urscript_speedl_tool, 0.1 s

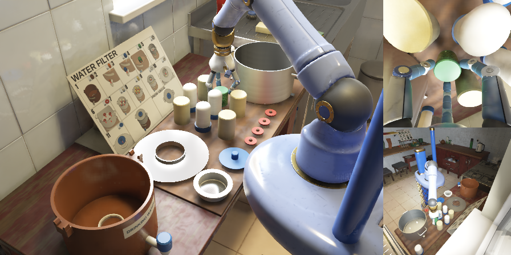R 99 734 1157, 0 100 0, -93 0 36, 56, tips 0 -35 147, 32 18 146, -31 18 147. Base. Camera 805, -1 62 79, 100 1 0

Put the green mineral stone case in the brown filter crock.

speedl(in_tool([0.000, 0.000, 0.000, 0.00, 0.00, 0.00]), a=5)
rq_move(190)
set_thumb([0.000, 0.070, -0.026])
set_index([-0.082, -0.054, -0.032])
set_middle([0.079, -0.052, -0.032])
set_base([0.000, 0.000, 0.00])
